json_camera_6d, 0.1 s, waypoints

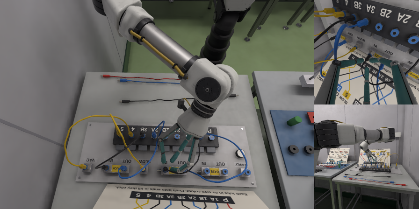R 40 182 530, -36 81 47, 93 37 7, 24, tips 0 -17 199, 14 9 199, -18 11 199. Base. Camera 654, -1 -43 -90
{"arm": {"position": [0.040, 0.182, 0.530], "rotation": [0.117, -0.458, 0.881, 0.926, 0.370, 0.070], "gripper": 0.024, "thumb": [0.000, -0.017, 0.199], "index": [0.014, 0.009, 0.199], "middle": [-0.018, 0.011, 0.199]}, "base": [0.000, 0.000, 0.000]}

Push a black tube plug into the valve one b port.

{"arm": {"position": [0.046, 0.173, 0.525], "rotation": [0.113, -0.464, 0.879, 0.927, 0.367, 0.075], "gripper": 0.022, "thumb": [0.000, -0.017, 0.200], "index": [0.015, 0.008, 0.199], "middle": [-0.016, 0.009, 0.199]}, "base": [0.000, 0.000, 0.000]}
